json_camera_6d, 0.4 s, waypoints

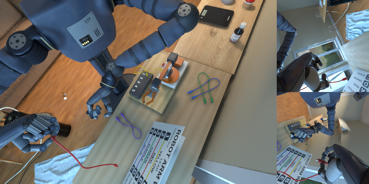R -224 129 401, 77 48 42, 44 -87 19, 0, tips 18 35 106, 22 55 108, 6 45 63, -10 43 56, -22 42 51. L -155 115 611, 20 98 3, 98 -19 -9, 15, tips 17 -26 106, 17 -68 107, 6 -43 74, -10 -40 66, -21 -39 60. Base. Camera 869, -16 -37 -91
{"right": {"position": [-0.224, 0.129, 0.401], "rotation": [-0.464, -0.041, 0.885, 0.445, -0.875, 0.193], "gripper": 0.000, "thumb": [0.018, 0.035, 0.106], "index": [0.022, 0.055, 0.108], "middle": [0.006, 0.045, 0.063], "ring": [-0.010, 0.043, 0.056], "little": [-0.022, 0.042, 0.051]}, "left": {"position": [-0.155, 0.115, 0.611], "rotation": [0.082, -0.048, 0.995, 0.977, -0.192, -0.090], "gripper": 0.015, "thumb": [0.017, -0.026, 0.106], "index": [0.017, -0.068, 0.107], "middle": [0.006, -0.043, 0.074], "ring": [-0.010, -0.040, 0.066], "little": [-0.021, -0.039, 0.060]}, "base": [0.000, 0.000, 0.000]}

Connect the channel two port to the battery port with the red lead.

{"right": {"position": [-0.225, 0.113, 0.355], "rotation": [-0.404, 0.114, 0.908, 0.375, -0.884, 0.278], "gripper": 0.000, "thumb": [0.018, 0.041, 0.103], "index": [0.021, 0.048, 0.104], "middle": [0.006, 0.045, 0.062], "ring": [-0.010, 0.043, 0.055], "little": [-0.022, 0.042, 0.050]}, "left": {"position": [-0.155, 0.115, 0.610], "rotation": [0.082, -0.048, 0.995, 0.977, -0.192, -0.090], "gripper": 0.015, "thumb": [0.017, -0.026, 0.106], "index": [0.017, -0.068, 0.108], "middle": [0.006, -0.043, 0.074], "ring": [-0.010, -0.041, 0.065], "little": [-0.021, -0.039, 0.060]}, "base": [0.000, 0.000, 0.000]}
